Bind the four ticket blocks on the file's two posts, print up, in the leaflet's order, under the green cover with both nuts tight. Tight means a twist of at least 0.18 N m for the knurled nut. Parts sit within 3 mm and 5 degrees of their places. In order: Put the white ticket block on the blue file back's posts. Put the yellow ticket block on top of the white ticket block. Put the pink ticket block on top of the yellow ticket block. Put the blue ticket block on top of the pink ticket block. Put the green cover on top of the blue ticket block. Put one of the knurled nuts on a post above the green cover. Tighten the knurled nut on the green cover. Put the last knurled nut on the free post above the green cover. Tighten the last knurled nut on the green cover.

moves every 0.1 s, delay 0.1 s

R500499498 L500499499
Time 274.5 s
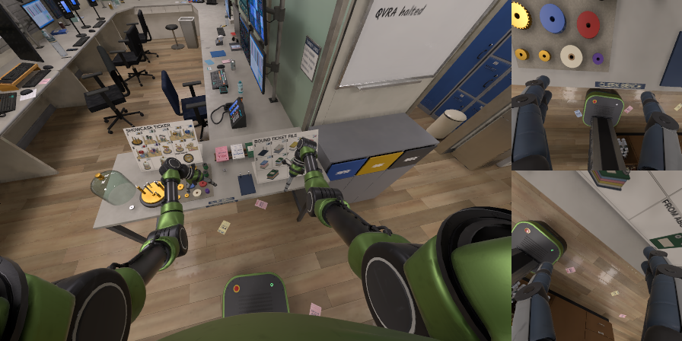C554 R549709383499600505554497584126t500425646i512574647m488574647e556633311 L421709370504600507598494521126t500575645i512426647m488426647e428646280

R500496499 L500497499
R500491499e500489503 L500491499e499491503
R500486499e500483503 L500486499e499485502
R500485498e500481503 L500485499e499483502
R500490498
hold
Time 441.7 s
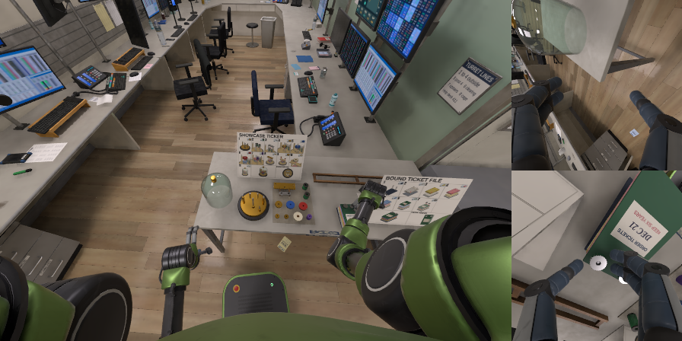C554 R637719350496600497421495438038t500472645i512527647m488527646e572652273 L431704297486571569514570430098t500558645i512443646m488443647e451643187

hold
R499499498t500508500i500492500m500493500
R499499498500501500500t500512500i500488500m500488500
R499499498500502500500t500512500i500488500
R499499498500505500500t500505500i500496500m500496500
R499499499500516500500t500507497i500495498m500495498
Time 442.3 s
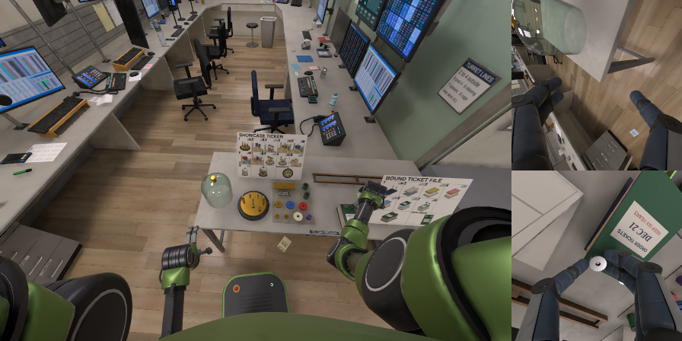C554 R637720349496600497421495439020t500481646i512518647m488518647e572652273 L431704297486571569514570430098t500558645i512443646m488443647e451643187

R499500498500529500500t500517492i500488495m500488495
R499500498500546500500t500525487i500481492m500481492
R499499497500558500500
R499499497499566500500t500524488i500482492m500482493
R498499497499569499500
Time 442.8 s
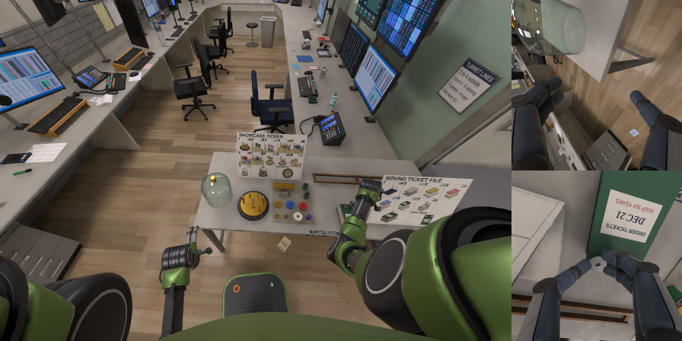C554 R637720349494600500403495478014t500484644i512515646m488516645e572651276 L431704297486571569513570430098t500558645i512443646m488443647e451643187

R498498498499570499500
R498498498499570499500
R498498498499569500500
R498498498499569500500
R498498498499569501500
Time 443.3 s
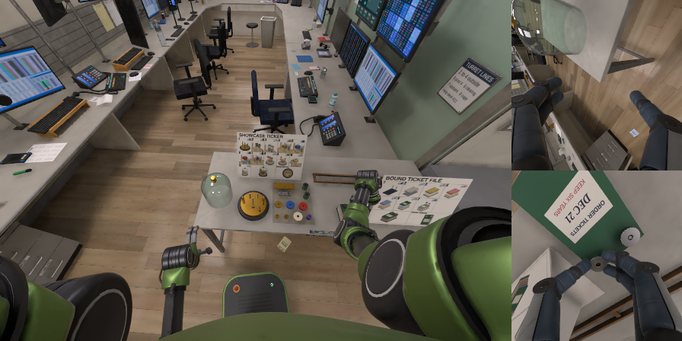C554 R637720349496600504421495561014t500484644i512515646m488516645e579645288 L431704297486571569514570430098t500558645i512443646m488443647e451643187

R497498498499570501500
R497498499499570501500
R498498499499570501500
R498498499500569501500
R498498499500569501500
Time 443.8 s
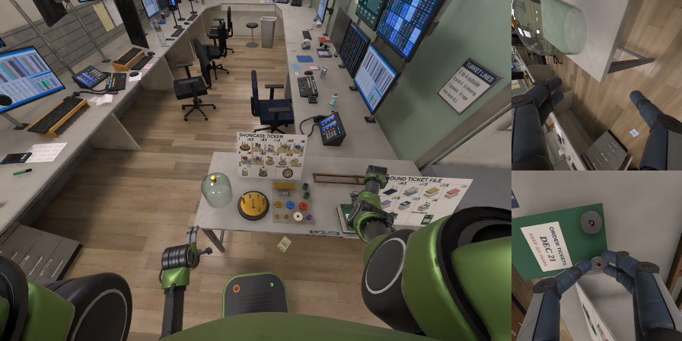C554 R636720348502600505517495598014t500484644i512515646m488516646e590634298 L431704297486571569514570430098t500558645i512443646m488443647e451643187

R498498500500569501500
R498499500500570501500
R499499500501570501500
R499499500501570501500
R499499500501570501500
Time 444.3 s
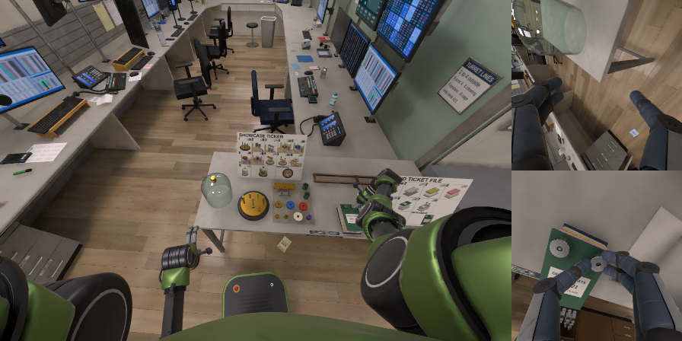C554 R636720349505600501591495541014t500484644i512515646m488516646e595633295 L431704297486571569514570430098t500558645i512443646m488443647e451643186

R499499500501570501500
R500499500502570501500
R500499500502566500500
R499498499502548500500
R499498499501527500500
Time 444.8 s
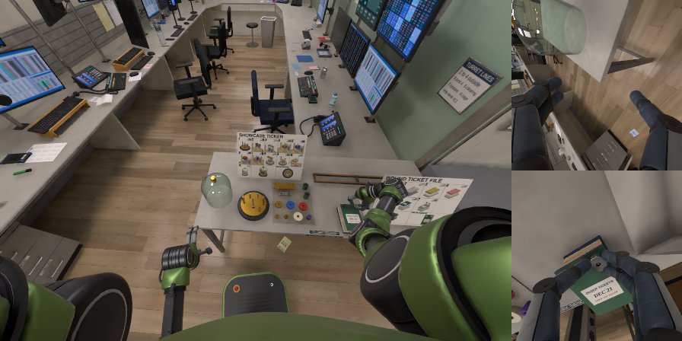C554 R636720349504600497589495455014t500484644i512515646m488516646e588643283 L431704297486571569514570430098t500558645i512443646m488443647e451643186

hold
R499499499501503500500
hold
Rt500522489i500481492
R499498499t500512496i500490497m500491497
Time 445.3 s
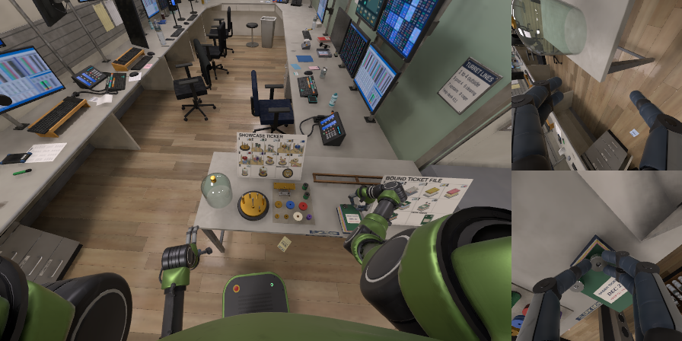C554 R636720349503600496570496429014t500484644i512516646m488516646e585646280 L431704297486571569513570430098t500558645i512443646m488443647e451643187

Rt500501500i500499500m500499500
R499497499500492500500t500499500i500501500m500501500
R499497498500479500500t500498500i500503500m500503500
R499497498500462500500t500497500i500503500m500504500
R499497498501447500500t500492500i500508500m500509500
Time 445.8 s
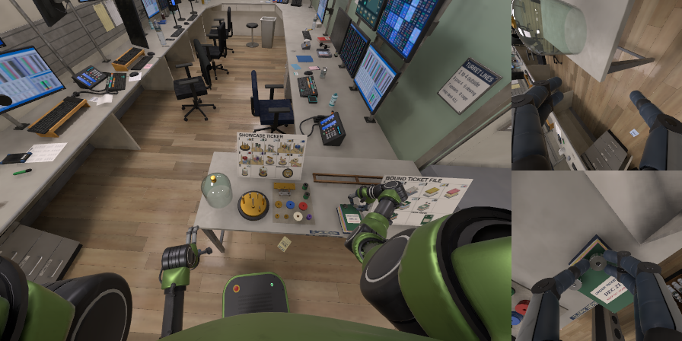C554 R636720349503600497578496438020t500481645i512519646m488518646e586645281 L431704297486571569513570430098t500558645i512443646m488443647e451643187

R499498498500437500500t500490500i500509500m500509500
R499498498500433500500i500507500
R499498498500431500500t500496500
R498498498500431500500
R499498498500430500500
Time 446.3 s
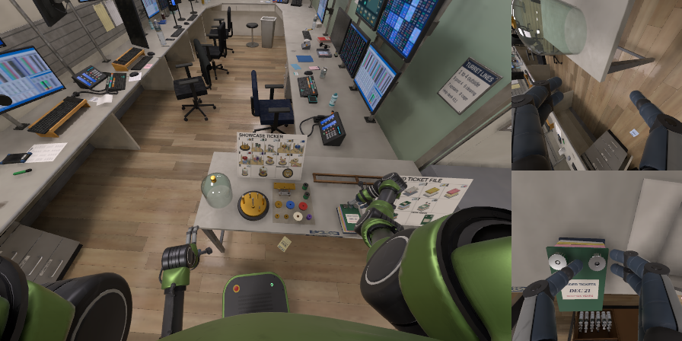C554 R636720349505600501599495512038t500471645i512527646m488527646e594636291 L431704297486571569513570430098t500558645i512443646m488443647e451643187

R499498498499430500500
R499498498499430500500
R499498498499430500500
R500498498499431500500
R500498498500430499500
